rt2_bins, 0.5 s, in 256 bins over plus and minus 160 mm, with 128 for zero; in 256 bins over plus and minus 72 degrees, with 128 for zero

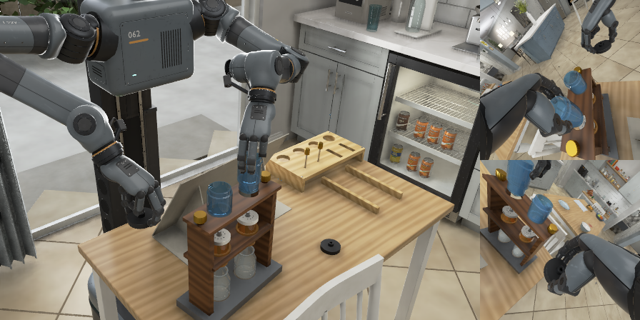R 510 -296 309, 0 0 -100, 93 36 0, 48, tips 17 13 124, 26 76 125, 6 77 125, -14 43 56. L 564 -39 369, 0 0 -100, -65 76 0, 49, tips 17 -13 123, 26 -78 124, 6 -79 124, -13 -42 56. Base. Camera 1259 -703 937, -64 58 -51, 66 75 3

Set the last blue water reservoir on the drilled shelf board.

0 128 128 128 128 128 128 168 128 128 128 128 128 128 128 128 128 128 128 128 127 131 121 128 128 128 164 128 128 128 128 128 128 128 128 128 128 128 128 128 128 128
